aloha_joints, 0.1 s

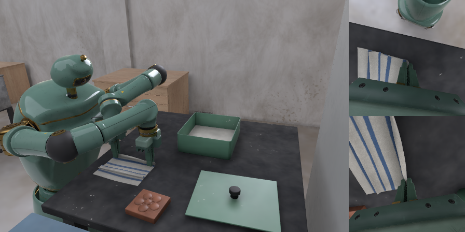R joints 125 10 -88 85 -118 116 -150, 572 2 17, -1 0 -100, -12 99 0, 4. L joints 142 11 -97 116 142 -91 135, 415 -12 19, 0 -1 -100, -12 99 -1, 3. Torso joints 84. Base. Camera 1077 -668 546, -47 80 -38, 87 49 -3
[2.486, 0.189, -1.701, 2.030, 2.474, -1.592, 2.352, 0.03, 2.179, 0.180, -1.537, 1.483, -2.064, 2.029, -2.624, 0.03, 0.084, 0.000, 0.000, 0.000]

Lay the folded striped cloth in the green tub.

[2.499, 0.192, -1.688, 2.020, 2.503, -1.609, 2.335, 0.01, 2.198, 0.178, -1.534, 1.474, -2.054, 2.043, -2.624, 0.03, 0.084, 0.000, 0.000, 0.000]
